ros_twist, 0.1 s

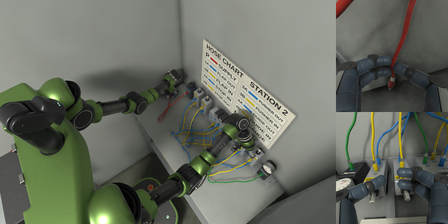R 685 -187 175, 9 0 -100, 0 100 0, 18, tips 0 -18 130, 12 16 131, -12 17 131. L 631 445 8, 17 -3 -99, -79 59 -15, 1, tips 0 10 130, 12 -8 132, -12 -7 132. Base. Camera 212 -380 1277, 22 48 -85, 83 -54 -10

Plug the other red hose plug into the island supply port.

right_twist: {linear: {x: 0.000, y: 0.000, z: 0.000}, angular: {x: 0.00, y: 0.00, z: 0.00}}
right_gripper: {position: 0.017}
right_thumb: {thumb_x: 0.000, thumb_y: 0.000, thumb_z: 0.000}
right_index: {index_x: 0.000, index_y: 0.000, index_z: 0.000}
right_middle: {middle_x: 0.000, middle_y: 0.000, middle_z: 0.000}
left_twist: {linear: {x: -0.019, y: -0.027, z: 0.038}, angular: {x: 0.00, y: 0.00, z: -0.15}}
left_gripper: {position: 0.000}
left_thumb: {thumb_x: 0.000, thumb_y: 0.000, thumb_z: 0.000}
left_index: {index_x: 0.000, index_y: 0.000, index_z: 0.000}
left_middle: {middle_x: 0.000, middle_y: 0.000, middle_z: 0.000}
cmd_vel: {linear: {x: 0.000, y: 0.000}, angular: {z: 0.00}}
